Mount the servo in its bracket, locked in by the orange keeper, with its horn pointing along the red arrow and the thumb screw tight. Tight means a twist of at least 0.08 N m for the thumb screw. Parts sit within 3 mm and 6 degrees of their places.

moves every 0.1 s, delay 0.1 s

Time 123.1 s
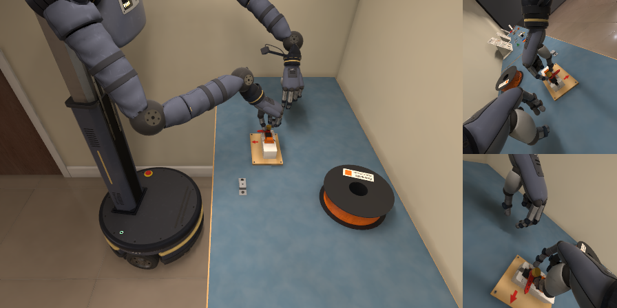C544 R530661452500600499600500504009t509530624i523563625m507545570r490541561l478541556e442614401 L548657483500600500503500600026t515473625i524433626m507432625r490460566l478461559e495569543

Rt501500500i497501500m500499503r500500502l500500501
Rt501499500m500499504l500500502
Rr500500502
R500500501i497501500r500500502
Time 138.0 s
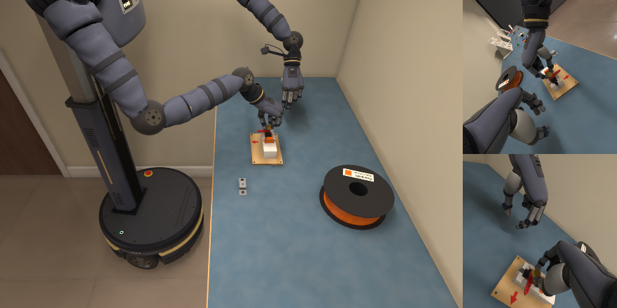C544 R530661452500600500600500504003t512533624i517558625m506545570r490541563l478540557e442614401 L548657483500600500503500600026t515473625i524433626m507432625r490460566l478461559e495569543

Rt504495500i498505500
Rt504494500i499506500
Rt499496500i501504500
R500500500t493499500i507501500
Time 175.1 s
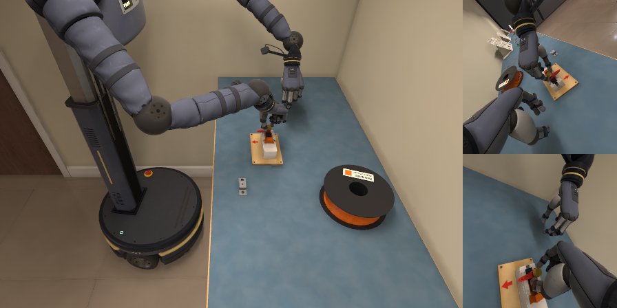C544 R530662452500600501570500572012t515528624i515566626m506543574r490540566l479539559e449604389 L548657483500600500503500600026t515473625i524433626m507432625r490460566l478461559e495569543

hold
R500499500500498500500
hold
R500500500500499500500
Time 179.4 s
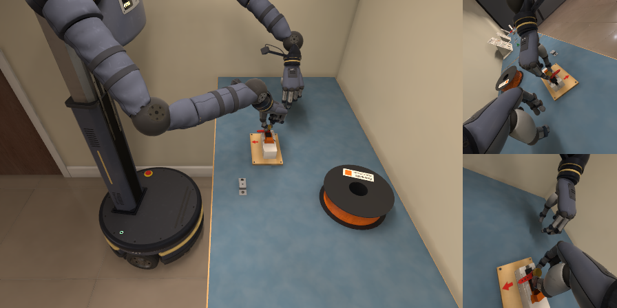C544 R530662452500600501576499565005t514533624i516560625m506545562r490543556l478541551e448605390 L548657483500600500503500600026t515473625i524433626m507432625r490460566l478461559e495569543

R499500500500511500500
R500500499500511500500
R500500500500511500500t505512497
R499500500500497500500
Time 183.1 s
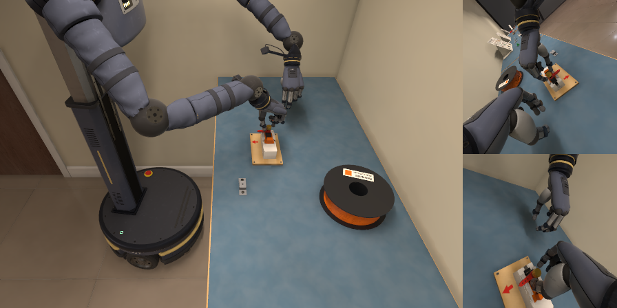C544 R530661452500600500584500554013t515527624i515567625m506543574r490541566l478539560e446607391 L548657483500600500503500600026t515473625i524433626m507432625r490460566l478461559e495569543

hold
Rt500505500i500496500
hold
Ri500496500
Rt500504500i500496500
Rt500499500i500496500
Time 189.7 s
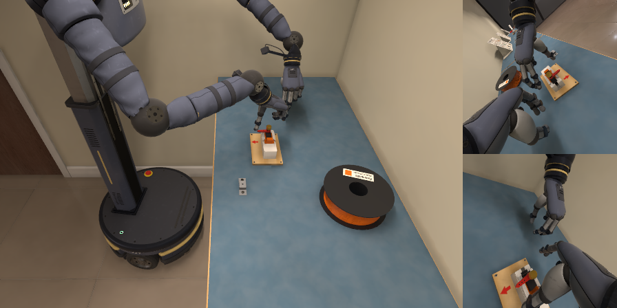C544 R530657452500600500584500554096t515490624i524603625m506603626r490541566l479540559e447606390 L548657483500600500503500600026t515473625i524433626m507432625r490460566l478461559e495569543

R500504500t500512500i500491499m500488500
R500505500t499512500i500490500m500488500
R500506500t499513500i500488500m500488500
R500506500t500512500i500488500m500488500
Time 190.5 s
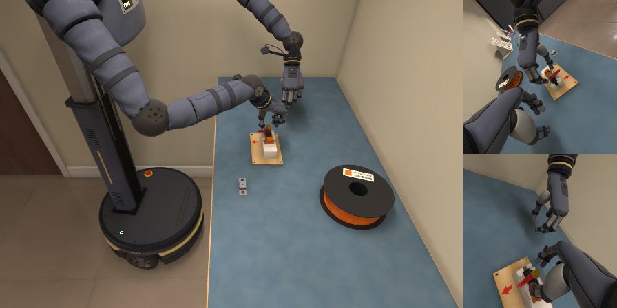C544 R531661452500600500584500554036t515520625i523571626m506571626r490541566l479540559e447607392 L548657483500600500503500600026t515473625i524433626m507432625r490460566l478461559e495569543

R500501499i500499500
Rt501504499i500496499m500497499
Rt500502500i500499500m500499500
Rt500504499i500498499m500498499
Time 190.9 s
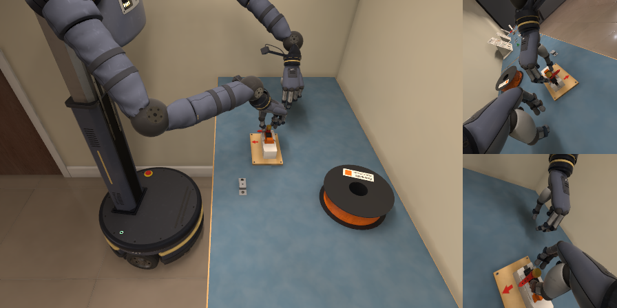C544 R531662452500600500584500554028t515525624i523568625m506567625r490541566l479540559e447607392 L548657483500600500503500600026t515473625i524433626m507432625r490460566l478461559e495569543

R499500500t500504500i500496500m500495500
R498500500
R498500499
Rt500503500i500496500m500495500
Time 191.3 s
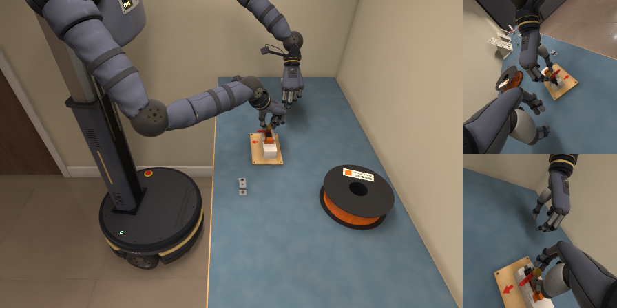C544 R530661452500600500584500554018t515530624i523563625m506562625r490541566l479540559e446607391 L548657483500600500503500600026t515473625i524433626m507432625r490460566l478461559e495569543

R499500500t500503500
Rt500503500i500496500m500495500
Rt500499500i500496500m500500499
Rt500504499i500499500m500498499
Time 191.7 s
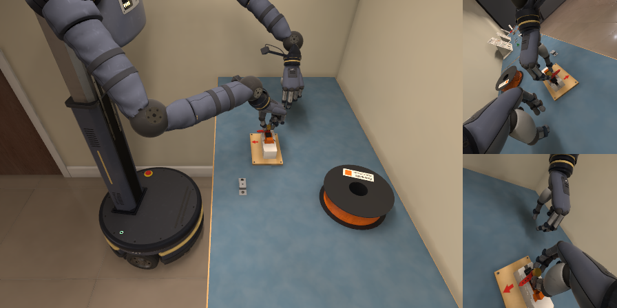C544 R530661452500600500584500554013t515531624i524560625m506558626r490541566l479540559e446607391 L548657483500600500503500600026t515473625i524433626m507432625r490460566l478461559e495569543

Rt501512496i499496498m500495497r500500498l500500498
Rt501515496i499495498m499493498r500500497
Rt501513496l500500497
Ri499494498m500493497r500500497
Rm500493497r500500497l501500498
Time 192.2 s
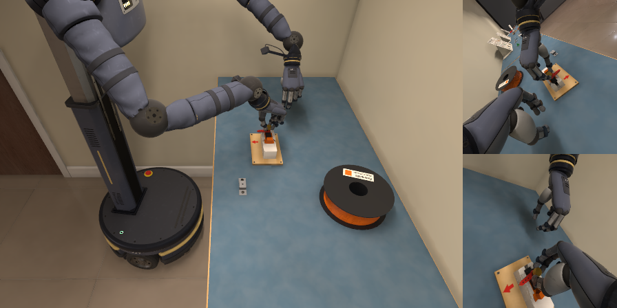C544 R530662452500600500584500554010t515534624i524560625m506558625r490541563l479540557e446607391 L548657483500600500503500600026t515473625i524433626m507432625r490460566l478461559e495569543

Rl501501498
Rr499500497l500501498
R500499500500501500500
R500499500500503500500r500501497l500500498
R500500500500504500500
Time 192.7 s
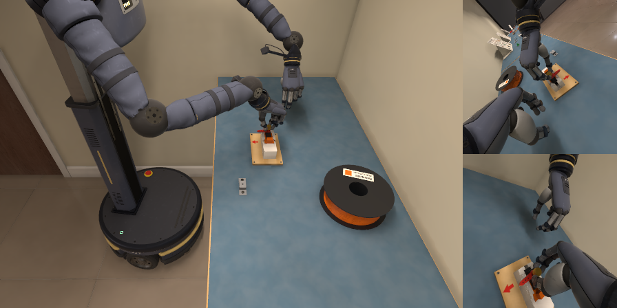C544 R530662452500600500584500554010t515534624i524559625m506558625r490541559l479541554e446608391 L548657483500600500503500600026t515473625i524433626m507432625r490460566l478461559e495569543

R500500501500504500500r500501498l500501498
R500499501500504500500
R499499501500505500500
R499499500500505500500t502512497r500501499
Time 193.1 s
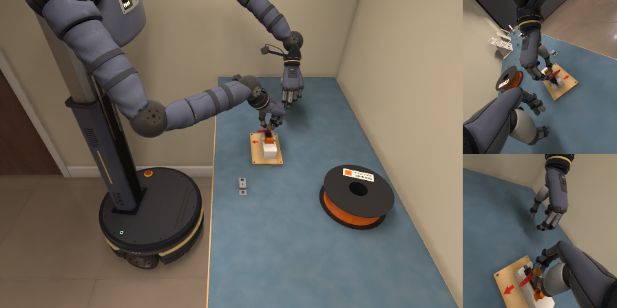C544 R530662452500600500587500549010t515534624i524559625m506558625r490542557l478541552e445608392 L548657483500600500503500600026t515473625i524433626m507432625r490460566l478461559e495569543

R500499500500505500500
R500499500500505500500
R500500500500505500500
R500500500500505500500
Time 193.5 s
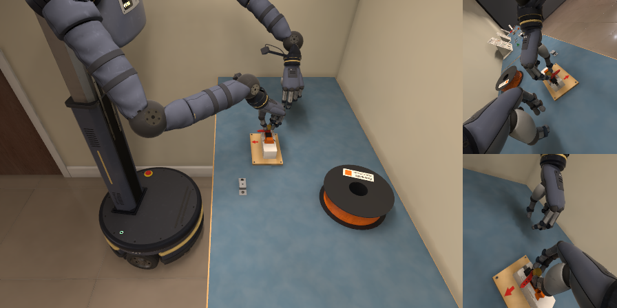C544 R530661452500600500591500542010t514534624i524559625m506558625r490542556l478542551e444610393 L548657483500600500503500600026t515473625i524433626m507432625r490460566l478461559e495569543

R500500500500504500500t504513496l500500499
R499500500500504500500t504515495i498493498m500491496
R499500500500505500500t505517494i498492497
R499500500500505500500t505518494i498491497m499490495
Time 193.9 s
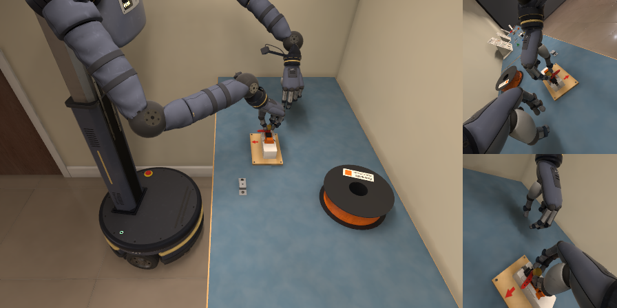C544 R530661452500600500593500536010t514534624i524559625m506558625r490542556l478542551e444611395 L548657483500600500503500600026t515473625i524433626m507432625r490460566l478461559e495569543

R499500500500505500500
R500501500500505500500
R500501500500505500500
R499500500499504500500
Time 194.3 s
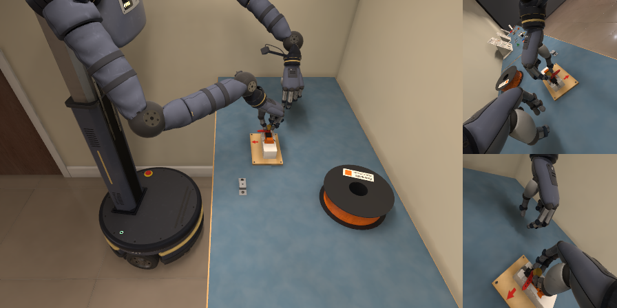C544 R530662452500600500595500530009t513534624i523558625m506558625r490542556l478542551e443612396 L548657483500600500503500600026t515473625i524433626m507432625r490460566l478461559e495569543

R499500500499503500500
R500501500500502500500
hold
R499500500500502500500t507518494
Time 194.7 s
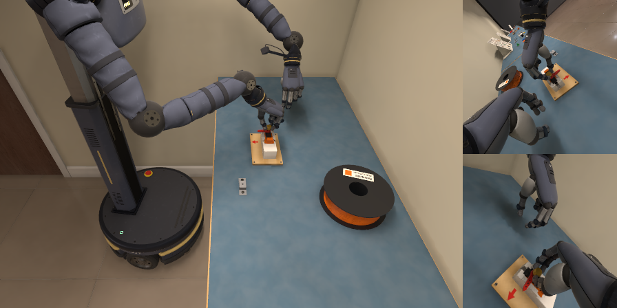C544 R530662452500600500597500525009t513534624i524558625m505558625r490542556l478542551e442613397 L548657483500600500503500600026t515473625i524433626m507432625r490460566l478461559e495569543

hold
R500501500500502500500
R499500500500504500500
R499500500500505500500
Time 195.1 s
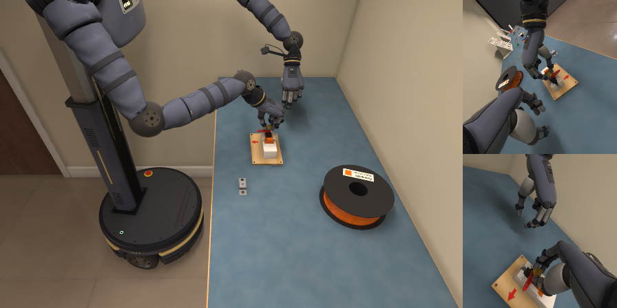C544 R530662452500600500597500523009t513534624i524558625m505558625r490542556l478542551e442613398 L548657483500600500503500600026t515473625i524433626m507432625r490460566l478461559e495569543

R500500500500505500500
R500500500500504500500
Rt508517493i498491496
hold
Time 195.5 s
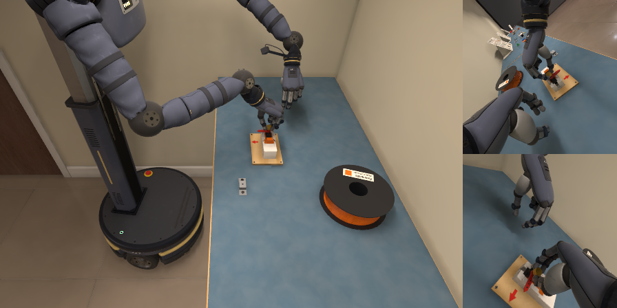C544 R530662452500600500599500516008t513535624i524558625m505558625r490542556l478542551e441614399 L548657483500600500503500600026t515473625i524433626m507432625r490460566l478461559e495569543

hold
R500500500
R500500500500501500500
R500500500500503500500
R500500500500505500500t509517495
R500500500500505500500
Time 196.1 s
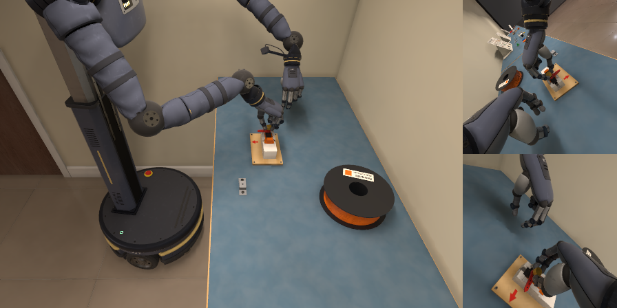C544 R530662452500600500599500514008t513535623i524558625m505558625r490542556l478542551e441614400 L548657483500600500503500600026t515473625i524433626m507432625r490460566l478461559e495569543

R500500500500505500500
R500500500500505500500
R500500500500504500500
R500500500500503500500t510517494i497490497
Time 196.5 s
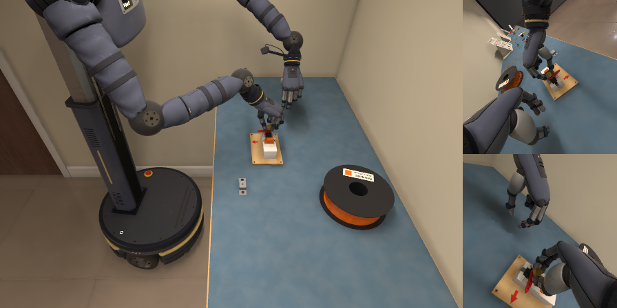C544 R530662452500600500600500507008t513535624i524558624m505558625r490542556l478542551e441615402 L548657483500600500503500600026t515473625i524433626m507432625r490460566l478461559e495569543

R500500500499502500500
R500500500500502500500
R500500500500502500500
R500500500500502500500
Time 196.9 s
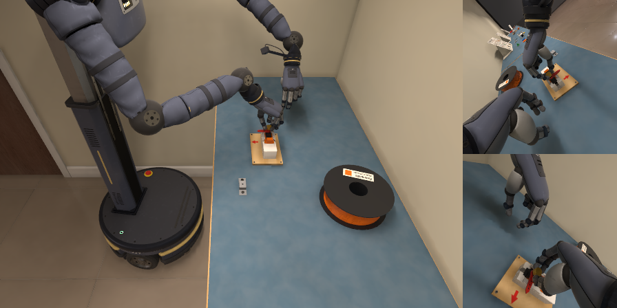C544 R530662452500600500600500504008t513535624i523558625m505558625r490542556l478542551e441615402 L548657483500600500503500600026t515473625i524433626m507432625r490460566l478461559e495569543

R500500500500502500500
R500500500500502500500t511517493i498490496
R500500500500502500500
R500500500500502500500
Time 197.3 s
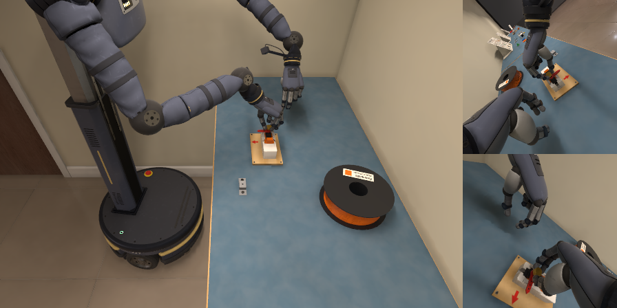C544 R530662452500600500600500502008t513535624i523558625m505558625r490542556l478542551e441615403 L548657483500600500503500600026t515473625i524433626m507432625r490460566l478461559e495569543

R500500500500502500500
R500500500500502500500
R500500500500503500500
R500500500500504500500
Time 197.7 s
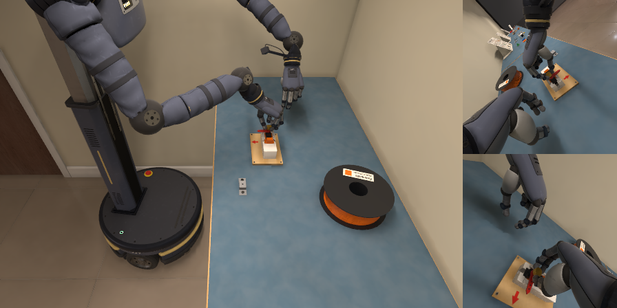C544 R530662452500600500600500500008t513535623i523558625m505557625r490542556l478542551e441616404 L548657483500600500503500600026t515473625i524433626m507432625r490460566l478461559e495569543

R500500500499505500500
R500500500500506500500
R500499500500505500500
R500500500500500500500
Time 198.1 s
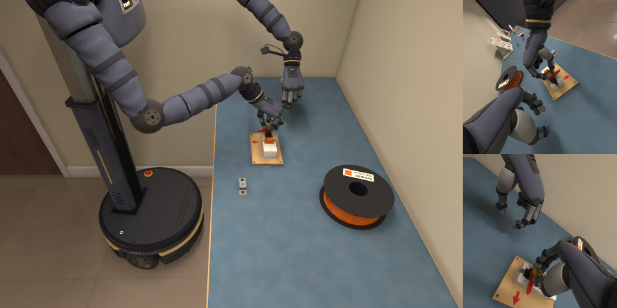C544 R530662452500600500600500493008t513534623i523558625m505557625r490542556l478542551e440616405 L548657483500600500503500600026t515473625i524433626m507432625r490460566l478461559e495569543

hold
hold
hold
hold
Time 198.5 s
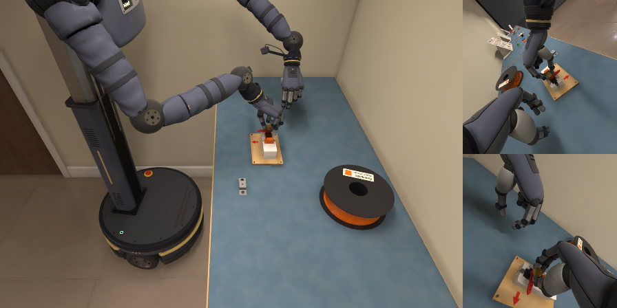C544 R530662452500600500600500494008t514534623i523558625m505557625r490542556l478542551e440616405 L548657483500600500503500600026t515473625i524433626m507432625r490460566l478461559e495569543

Rt511517494m500492496
Rt506508498i499495498m500496498
Rt500499500i500501500m500501500
Rt500498500i500502500m500502500
Rt500497500i500503500m500503500
Rt500497500i500503500m500504500
Rt501492500i500509500m500510500r500499502l500499502
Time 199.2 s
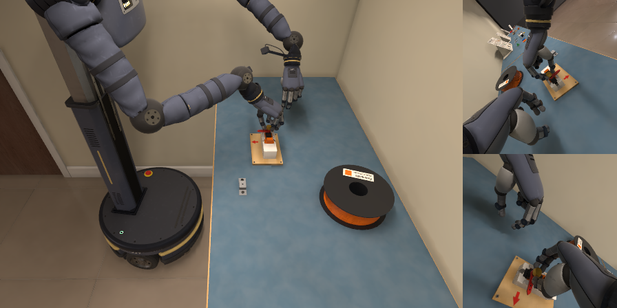C544 R530662452500600500600500493014t513531624i524561625m505560625r490542556l478542551e440616405 L548657483500600500503500600026t515473625i524433626m507432625r490460566l478461559e495569543

Rt501486500i500515500m500516500r500499504l500499503
Rm501513500r500497505l501498506
Rr500499506l500500504
Rl500500502
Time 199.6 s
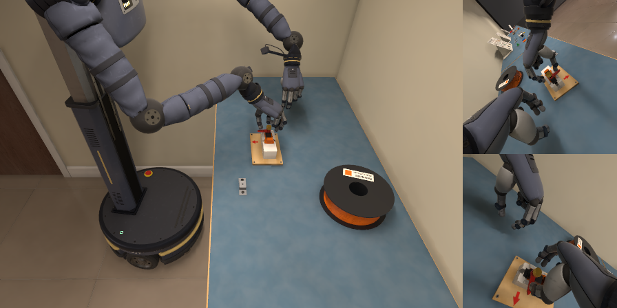C544 R530662452500600500600500493042t514518624i524575625m506576625r490540561l478540555e440616406 L548657483500600500503500600026t515473625i524433626m507432625r490460566l478461559e495569543

Rt501499501r500501503l500500502
Rr500500502
Rr500500502
R499499500l500500501
R499498500l501500501
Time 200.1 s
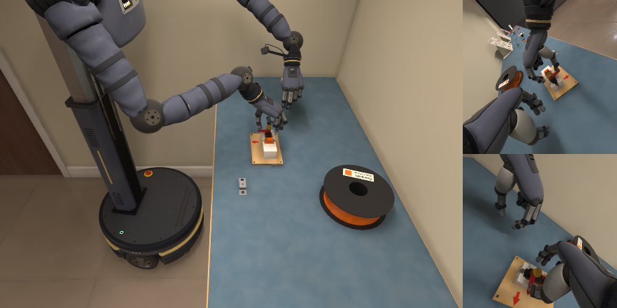C544 R530662452500600500600500493045t515517625i524576625m506577625r490540565l478540558e440616406 L548657483500600500503500600026t515473625i524433626m507432625r490460566l478461559e495569543

R500497500l501499502
R500494500
R500490500
R500484498
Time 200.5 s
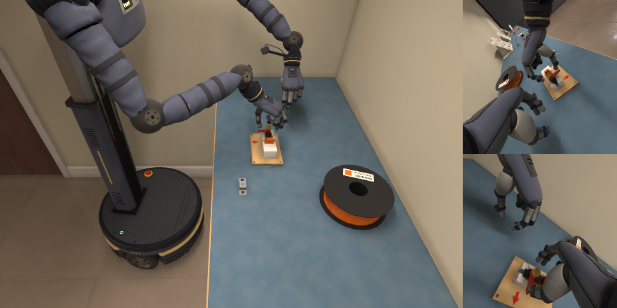C544 R530660452500600500600500493045t515517625i524576625m506577625r490540566l479539560e440616405 L548657483500600500503500600026t515473625i524433626m507432625r490460566l478461559e495569543

R500480497
R497477490
R493477480
R488479473
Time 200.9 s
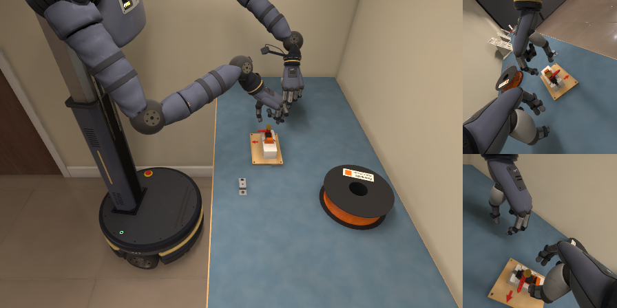C544 R529651449500600500600500493045t515517625i524576625m506577625r490540566l479539560e441615403 L548657483500600500503500600026t515473625i524433626m507432625r490460566l478461559e495569543

R486481470
R486484469
R487488471
R490491476e490494478
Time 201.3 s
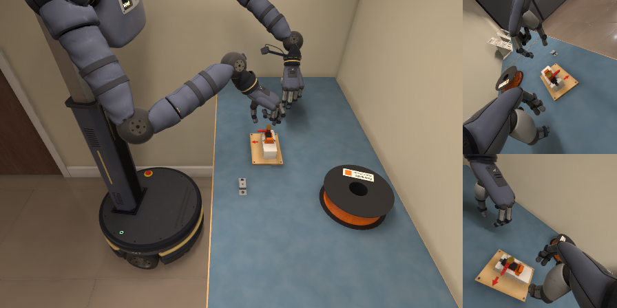C544 R523643436500600500600500493045t515517625i524576625m506577625r490540566l479539560e436614393 L548657483500600500503500600026t515473625i524433626m507432625r490460566l478461559e495569543

R493493482
R496497489
R498500495
hold
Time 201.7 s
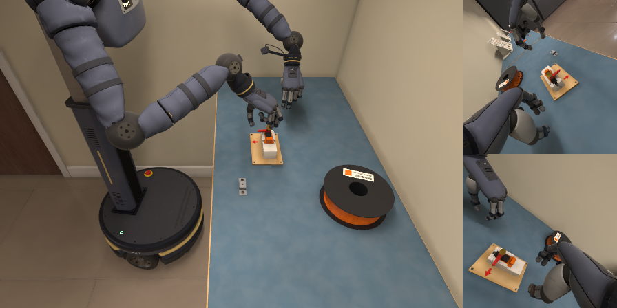C544 R520641430500600500600500493045t515517625i524576625m506577625r490540566l479539560e432612385 L548657483500600500503500600026t515473625i524433626m507432625r490460566l478461559e495569543

hold
hold
hold
hold
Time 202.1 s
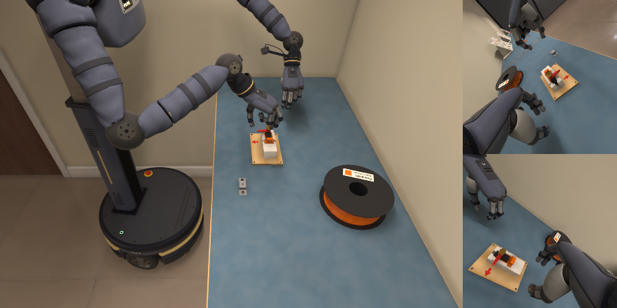C544 R520641430500600500600500493045t515517625i524576625m506577625r490540566l479539560e432612385 L548657483500600500503500600026t515473625i524433626m507432625r490460566l478461559e495569543

hold
hold
hold
hold
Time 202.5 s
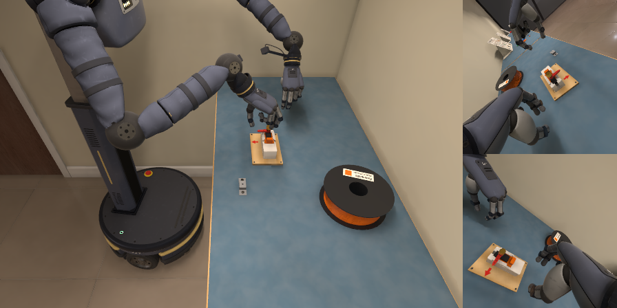C544 R520641430500600500600500493045t515517625i524576625m506577625r490540566l479539560e432612385 L548657483500600500503500600026t515473625i524433626m507432625r490460566l478461559e495569543

done
